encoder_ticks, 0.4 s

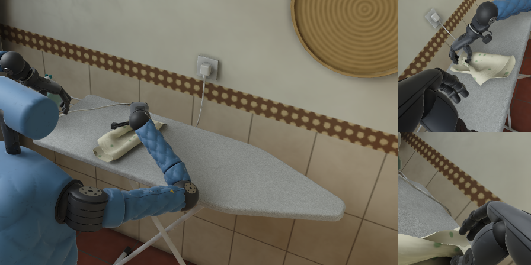R joints 83 35 -57 108 39 -60 39, 677 -69 919, 41 23 -88, 77 43 48, 36, tips 17 20 124, 26 72 125, 6 74 125, -15 73 121. L joints 152 50 -99 127 104 -66 44, 451 122 1022, 0 0 -100, -81 59 0, 60, tips 17 -9 123, 27 -85 124, 6 -85 124, -16 -85 121. Torso joints 174. Camera -645 -861 1930, 77 31 -56, 42 -91 7
2996,2442,1397,3279,2496,1366,2491,36,17,20,124,26,72,125,6,74,125,-15,73,121,3772,2616,919,3494,3237,1296,2554,60,17,-9,123,27,-85,124,6,-85,124,-16,-85,121,174

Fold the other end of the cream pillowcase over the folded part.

2982,2457,1402,3300,2485,1379,2494,25,17,27,123,26,67,125,6,68,125,-15,66,121,3772,2616,919,3494,3237,1296,2554,60,17,-9,123,27,-84,124,6,-85,124,-16,-85,121,175
